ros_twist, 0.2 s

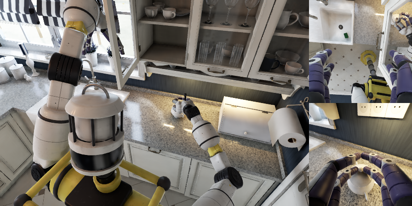R 1034 48 168, 71 56 -43, 62 -79 0, 0, tips 29 -9 234, 29 13 235, -29 22 235, -29 -20 235. L 640 444 722, 0 0 -100, 22 -98 0, 202, tips 29 117 235, 29 -117 234, -29 -117 234, -29 117 234. Camera -166 -345 1206, 68 36 -64, 46 -89 -1

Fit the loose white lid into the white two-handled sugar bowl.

right_twist: {linear: {x: -0.006, y: 0.000, z: -0.023}, angular: {x: 0.00, y: 0.00, z: 0.00}}
right_gripper: {position: 0.000}
right_thumb: {thumb_x: 0.000, thumb_y: 0.000, thumb_z: 0.000}
right_index: {index_x: 0.000, index_y: 0.000, index_z: 0.000}
right_middle: {middle_x: 0.000, middle_y: 0.000, middle_z: 0.000}
right_ring: {ring_x: 0.000, ring_y: 0.000, ring_z: 0.000}
left_twist: {linear: {x: 0.000, y: 0.000, z: 0.000}, angular: {x: 0.00, y: 0.00, z: 0.00}}
left_gripper: {position: 0.202}
left_thumb: {thumb_x: 0.000, thumb_y: 0.000, thumb_z: 0.000}
left_index: {index_x: 0.000, index_y: 0.000, index_z: 0.000}
left_middle: {middle_x: 0.000, middle_y: 0.000, middle_z: 0.000}
left_ring: {ring_x: 0.000, ring_y: 0.000, ring_z: 0.000}
